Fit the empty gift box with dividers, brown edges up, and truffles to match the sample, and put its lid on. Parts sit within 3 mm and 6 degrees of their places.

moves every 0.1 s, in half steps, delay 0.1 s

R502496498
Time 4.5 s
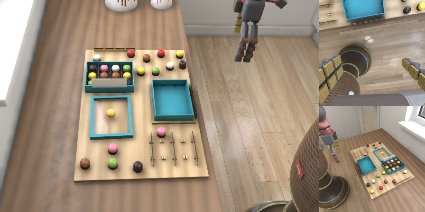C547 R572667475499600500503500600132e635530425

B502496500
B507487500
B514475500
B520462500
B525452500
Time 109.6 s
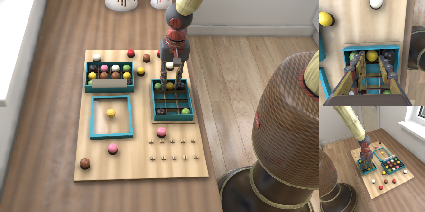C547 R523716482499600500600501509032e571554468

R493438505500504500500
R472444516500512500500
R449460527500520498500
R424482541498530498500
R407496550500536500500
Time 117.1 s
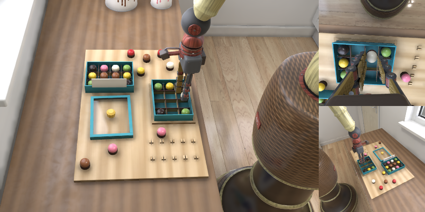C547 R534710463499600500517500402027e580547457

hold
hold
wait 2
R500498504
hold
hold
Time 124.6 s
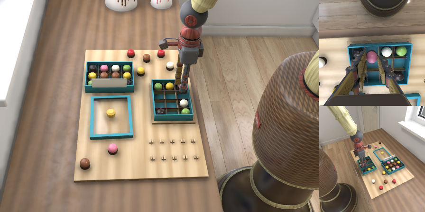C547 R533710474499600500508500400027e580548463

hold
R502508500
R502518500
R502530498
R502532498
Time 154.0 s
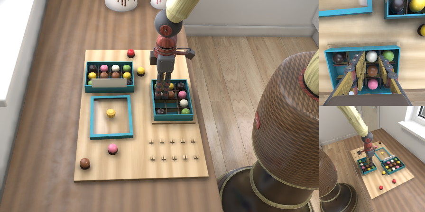C547 R515718473499600500491500600032e568558463

R502472500500500500506
R498452496
R495442489
R483448468
R469466445
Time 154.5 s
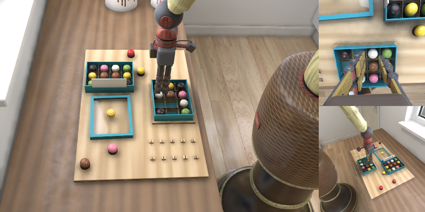C547 R514708470498600500491500600038e573552460

R453486423
R444498410
R443506404
R443504402
R445504404
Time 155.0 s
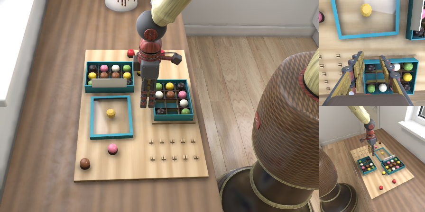C547 R500707447499600501492499600038e567556447

R443502404
R442506406
R442510408
R446518413
R453526421
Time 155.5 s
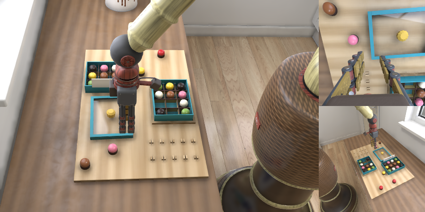C547 R485711420499600501491499600038e559565434

R465524443
R479518464
R491506485
R500500498
hold
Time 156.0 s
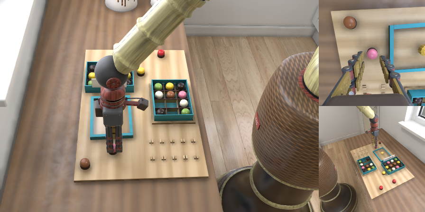C547 R481715413499600500491500600038e555571429

hold
R502496502500500500500
hold
R502500502
R502506502
R502512502
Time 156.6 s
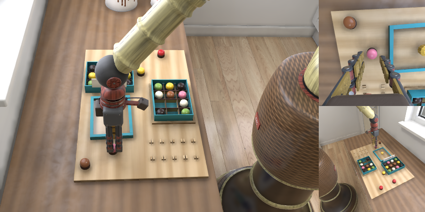C547 R480716413499600500491500600038e554572429

R500520502
R502522502
R502516502
R502506502
hold
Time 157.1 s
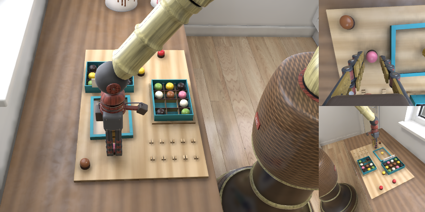C547 R480720413499600500491500600038e552575429

hold
R502498502500500500487
hold
hold
hold
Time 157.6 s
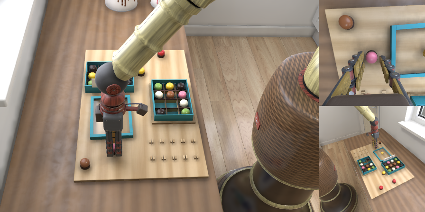C547 R480721413499600500491500600038e552575429

hold
hold
hold
R502496500
hold
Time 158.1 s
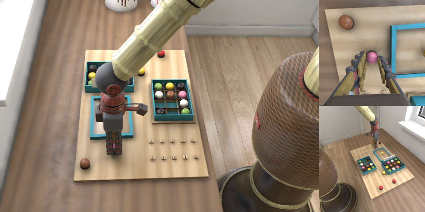C547 R480721413499600500491500600026e552575429

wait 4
R504494504
hold
hold
hold
R504488504
R511476513
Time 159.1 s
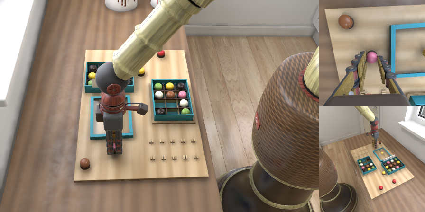C547 R480721414499600500491500600026e553574429

R525458530
R540446550
R554448569
R563458582
R570472589
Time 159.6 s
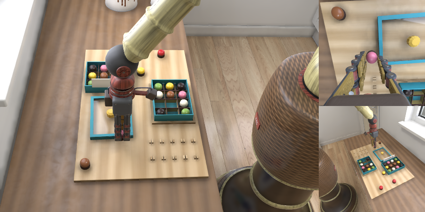C547 R489711425499600500491500600026e561562437

R570478589
R572484591
R572484591
R572486591
R568490587
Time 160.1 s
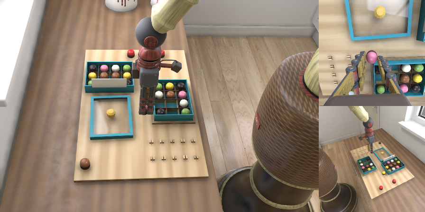C547 R506706448499600500491500600026e572552450

R556502571
R539514552
R523522528
R509520513
R504512502
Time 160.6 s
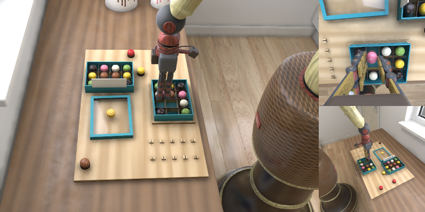C547 R516709462499600500491500600026e574552456

hold
hold
hold
R500508500
R500518500
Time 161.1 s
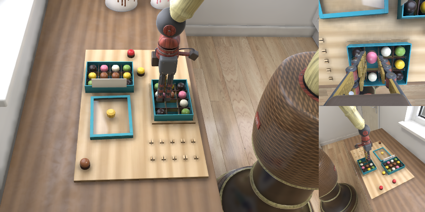C547 R516710462499600500491500600026e573553456

R500530500
R500532500
R502526500
R502516500500500500505
hold
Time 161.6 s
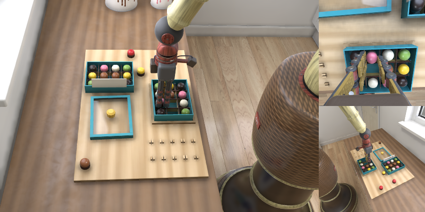C547 R516718462500600500491500600026e568558456

hold
hold
hold
hold
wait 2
R502486502
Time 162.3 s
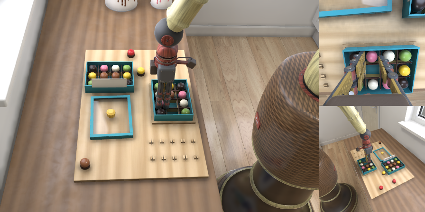C547 R516718462500600500491500600032e568558456

R502472502500500502506
R502450504
R499438508500496500500
R492444525500488500500
R484464545500480500500
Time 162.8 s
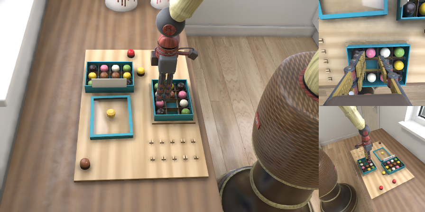C547 R515707465499600500486499599036e574551457

R476488566500472498500
R469504579500464498500
R468512585500460500500
R468510587500460502500
R468510587500460502500
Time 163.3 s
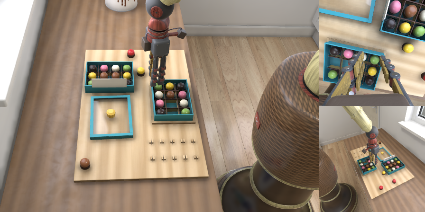C547 R507708483499600500458500591038e570556467

R468512585502460500500
R470518582502462500500
R471522574502466502500
R479522556502474502500
R487516537502482500500
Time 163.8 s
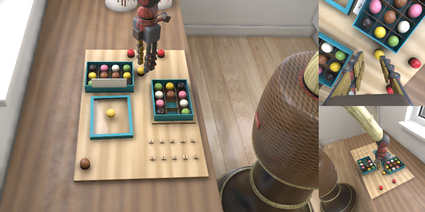C547 R498714504499600500432500573038e564565478

R494506518502490500500
R500500504
hold
hold
hold
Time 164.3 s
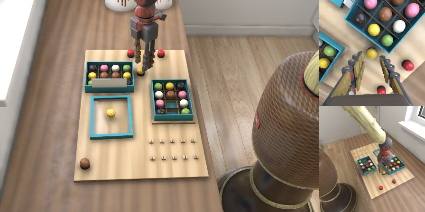C547 R498715506499600500429499571038e563567480

hold
R500496496
R501496494
hold
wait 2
R502502498
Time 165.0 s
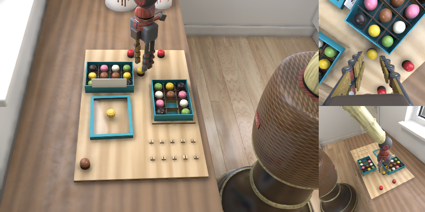C547 R498715505499600500430499571038e563567479

R502508498
R502518498
R502520500
R502518500
R502512500
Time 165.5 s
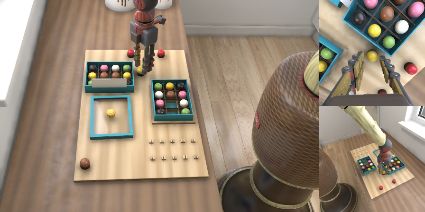C547 R497720505499600500430499571038e561570480

hold
hold
hold
R502496498500500500487
hold
hold
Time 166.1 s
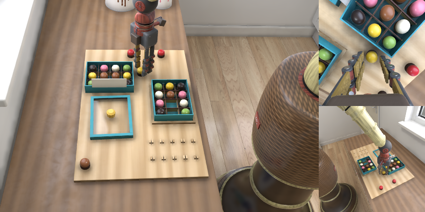C547 R498721505499600500430499571038e561570480

hold
hold
hold
hold
hold
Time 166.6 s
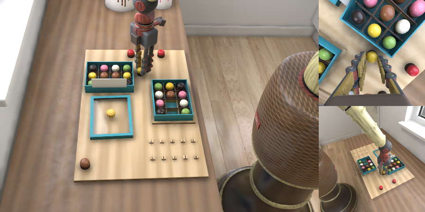C547 R498721505499600500430499571026e561570480

R505488492500498502500
R507476485500494502500
R517458467502484500500
R527444448502476500500
R537444429500468500500
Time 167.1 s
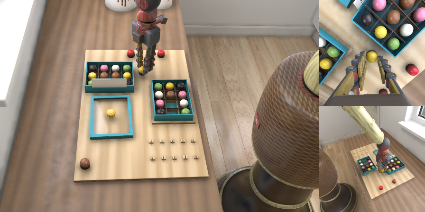C547 R502712498498600501421498562026e565563476

R544450420500462500500
R546466416498460498500
R546480416498460498500
R544492418498460498500
R544498416500460500500
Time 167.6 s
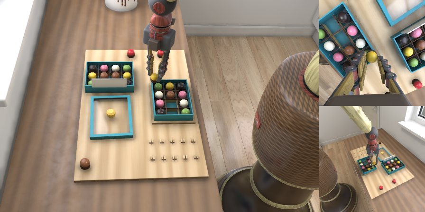C547 R512707479499600500406499534026e574553464

R546500416500460500500
R546500418498460500500
R543506422498460498500
R541512427498464498500
R531516443498472500500
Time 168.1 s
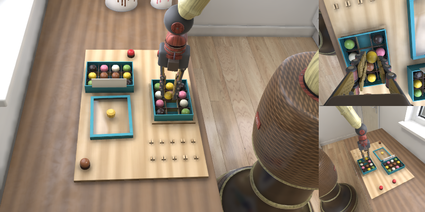C547 R524709457499600501400499497026e578549453

R521514464498482500500
R511506485498492500500
R504500496
R502496502
hold
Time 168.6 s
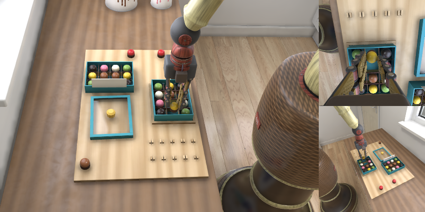C547 R526711453499600500400499492026e578550451

hold
hold
hold
R502496504
hold
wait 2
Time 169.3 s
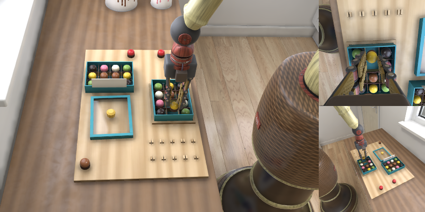C547 R526711454499600500400499492026e578550451

R502508502
R500518502
R500528502
R502532502
R504528502
R502516502500500500505
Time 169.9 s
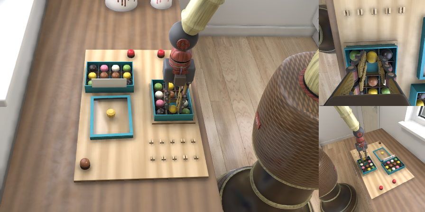C547 R526718454499600500400499492026e573555452

R502504500
hold
hold
hold
hold
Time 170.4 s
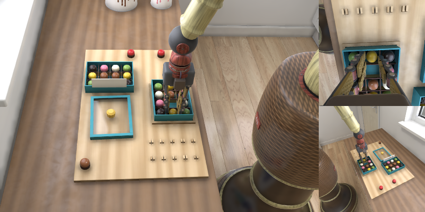C547 R526719454499600500400499492032e573555452

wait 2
R502486502
R502472502500500500506
R500450500
R496440496
R480444482
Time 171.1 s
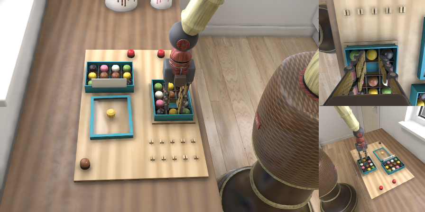C547 R525712454499600500400499492033e578550451

R463460468
R438480452500500500500
R423494439
R416500432
R418502430
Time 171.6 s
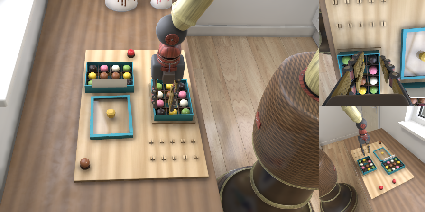C547 R512706442499600500400499492038e573552444

R418500432
R420502432
R416500432
R418502432
R416500434
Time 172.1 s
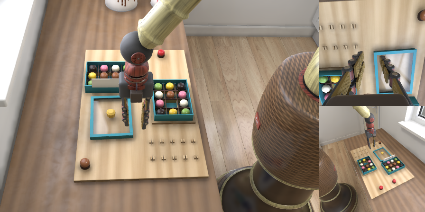C547 R488707422500600500400500492038e562562434

R418502432
R418504432
R420510434
R423520439
R433528446
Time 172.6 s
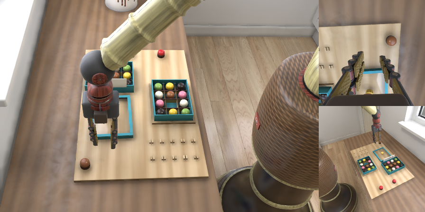C547 R468710404500600500400500492038e550578425

R451528461
R468520475
R487508491
hold
hold
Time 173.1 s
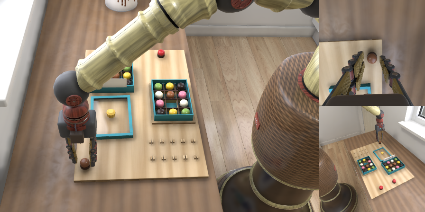C547 R460715397500600500400500492038e546587421

hold
hold
R502502502
R502508502
R502516502
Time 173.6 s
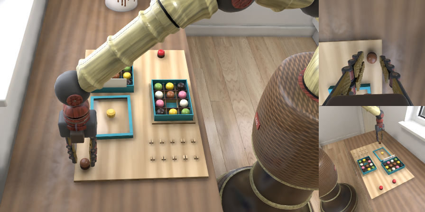C547 R460716397499600500400499492038e545588421

R502520500
R502516500
R504510502
R504504502
hold
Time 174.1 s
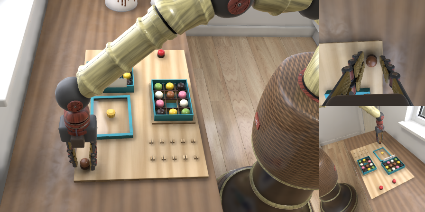C547 R460720397499600500400499492038e544590421

hold
R502496502500500500487
hold
hold
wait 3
Re490506495
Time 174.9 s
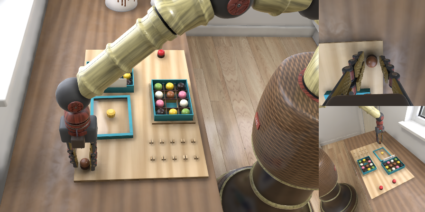C547 R460721397499600500400499492028e544590421

hold
hold
hold
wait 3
R504494502
hold
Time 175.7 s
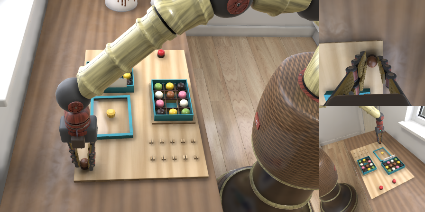C547 R460720397499600500400499492026e544590421

hold
hold
R506488505
R513476511
R530456527
R546446542
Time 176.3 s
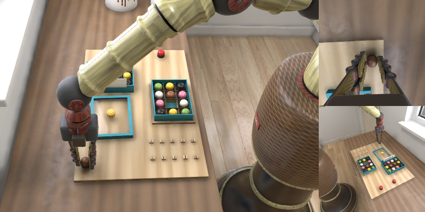C547 R461718399499600500400499492026e546585422

R563446558
R574456567
R580474574
R581486576
R583496578
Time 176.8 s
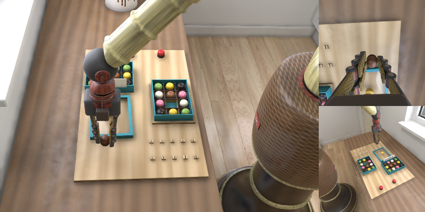C547 R480708417498600499400498492026e557567432

R585496578
R585496580
R585496580
R585498578
R585498578
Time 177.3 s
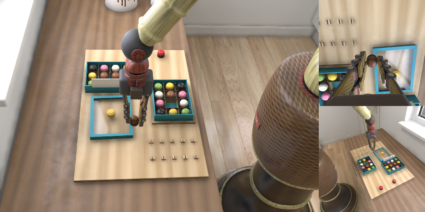C547 R498708435498600499400498492026e567556443

R585496578
R585498578
R579502576
R574506569
R555506553
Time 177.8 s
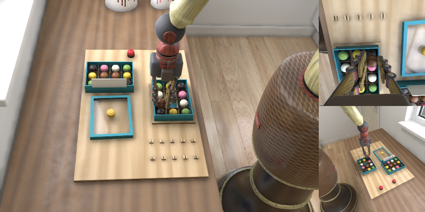C547 R519709455499600499400498492026e576550453

R539508536
R516504518
hold
hold
hold
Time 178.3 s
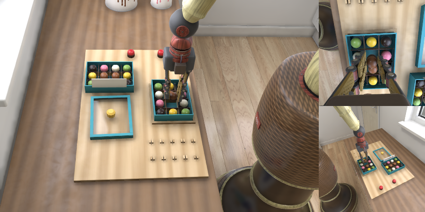C547 R525710462499600500400499492026e577550456

hold
hold
R502506500
R502518500
R502530500
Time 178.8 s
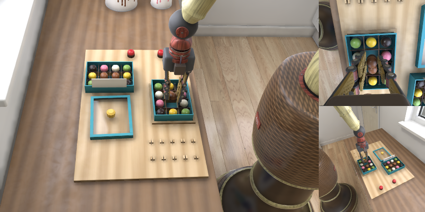C547 R525713461499600500400499492026e576551456

R502532500
R504526500
R504516500500500502505
hold
R502500502
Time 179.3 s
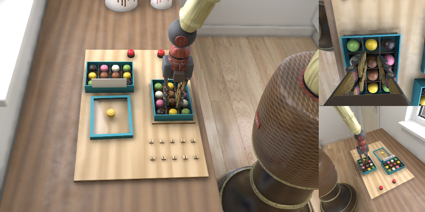C547 R525719461499600500400499492028e572555456

hold
hold
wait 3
R502498498
hold
hold
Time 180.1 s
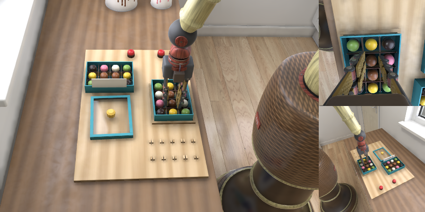C547 R525719461499600500400499492032e572555456

hold
R502486502
R502472502500500500506
R498452500
R492442497
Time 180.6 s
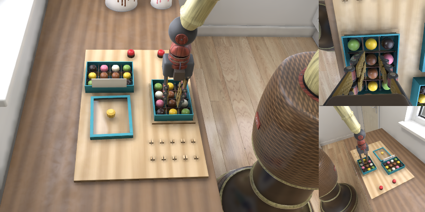C547 R524712461498600500400498492033e575552456

R472450493
R451466487
R423486483
R406500477
R398508474
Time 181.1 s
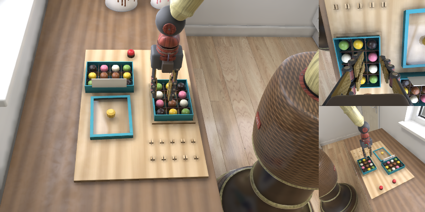C547 R510707457499600500400499492038e572553453

R398508474
R400506477
R402506477
R406512477
R414518478
